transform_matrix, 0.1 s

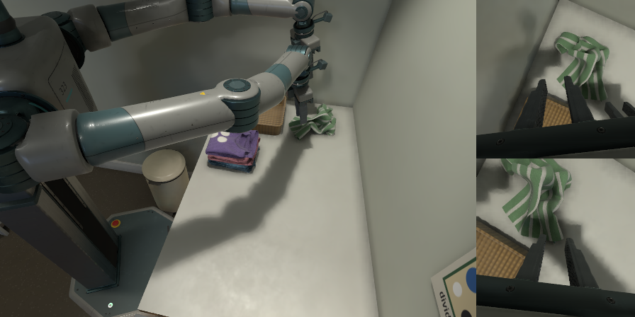R 805 84 115, 24 6 -97, -3 -100 -7, 33. L 872 229 204, 25 3 -97, 12 -99 0, 31. Base. Camera 387 -646 772, 15 66 -74, 97 -24 -1
right matrix: 0.969 -0.029 0.244 0.805 -0.045 -0.997 0.060 0.084 0.241 -0.069 -0.968 0.115; gripper: 0.033
left matrix: 0.959 0.123 0.255 0.872 0.119 -0.992 0.030 0.229 0.257 0.001 -0.967 0.204; gripper: 0.031
base: 0.000 0.000 0.000

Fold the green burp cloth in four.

right matrix: 0.970 -0.029 0.243 0.805 -0.045 -0.997 0.060 0.084 0.241 -0.069 -0.968 0.092
left matrix: 0.959 0.123 0.255 0.873 0.119 -0.992 0.030 0.230 0.256 0.001 -0.967 0.180
base: 0.000 0.000 0.001
